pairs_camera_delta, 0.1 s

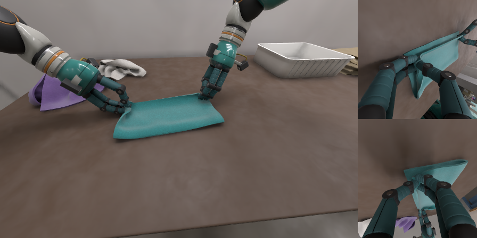R 81 -80 384, -35 82 46, 15 53 -83, 0, tips 0 -5 146, 12 3 147, -12 5 147. L -155 -40 346, 63 48 61, 78 -41 -48, 0, tips 0 6 142, 12 -7 145, -12 -8 145. Base. Head -3 45. Camera 242, 0 -71 -71

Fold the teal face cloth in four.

R: position x=+0 y=-2 z=+4 rotation rx=+0.1 ry=+0.0 rz=+0.0 thumb thumb_x=+0 thumb_y=+6 thumb_z=-4 index index_x=+0 index_y=-3 index_z=-3 middle middle_x=+0 middle_y=-5 middle_z=-4 | L: position x=-3 y=+1 z=-1 rotation rx=-0.1 ry=+0.0 rz=+0.0 thumb thumb_x=+0 thumb_y=+2 thumb_z=+1 index index_x=+0 index_y=-1 index_z=+0 middle middle_x=+0 middle_y=+0 middle_z=-1 | base forward=+0 left=+0 turn_left=+0.0
